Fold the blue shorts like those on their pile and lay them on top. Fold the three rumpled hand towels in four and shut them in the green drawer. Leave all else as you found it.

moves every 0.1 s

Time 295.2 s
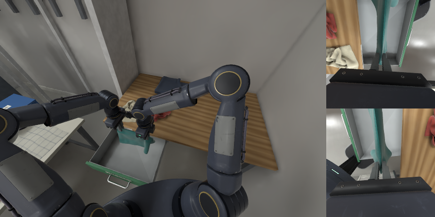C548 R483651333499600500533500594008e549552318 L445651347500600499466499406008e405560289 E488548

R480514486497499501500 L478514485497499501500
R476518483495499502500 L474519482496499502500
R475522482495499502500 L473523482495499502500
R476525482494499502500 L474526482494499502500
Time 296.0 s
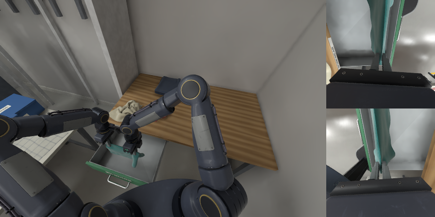C548 R465673320495599485532516593008e531566329 L426674333495599484468483407008e398566288 E488548

R489535486494500502500 L488534487494500503500
R491536488494500503500e487532516 L490535488494500502500e494526516
R494535491495500502500e490531515 L493533491495500502500e494526515
R498531494496500502500 L497530495497500502500
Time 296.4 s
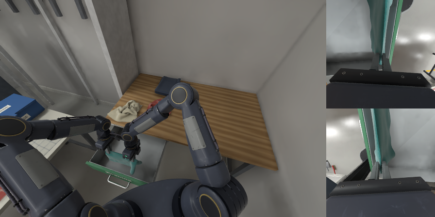C548 R461685316492597478531523592008e525578334 L422686329493597477469476408008e396576294 E488548

R500528496 L500527497
R501525497 L501524497499500501500
R501523498 L500522497
R501523498 L500522499
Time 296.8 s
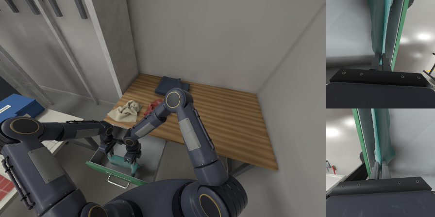C548 R460698315492597476531525592008e521585336 L422699328492597476469474408008e396583299 E488548

R501523498 L500522499
R501521499 L500520499
R501517500 L500517499
R502512499 L500512499
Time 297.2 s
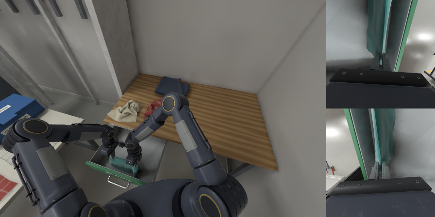C548 R460706315491597476531525592008e517591337 L422707328492597476469474408008e396589302 E488548

R502507499 L501506499
hold
hold
hold
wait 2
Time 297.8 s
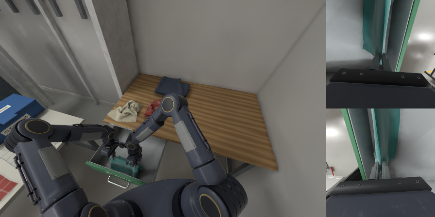C548 R460707315491597476531525592008e517592337 L422708328492597476469474408008e396590303 E488548

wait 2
R501496498498500500500 L500496499499500501500
R501492497497500500500 L499492498498500501500
R501487496496500501500 L500487497496500501500
R501485495494500502500 L500485496494500502500
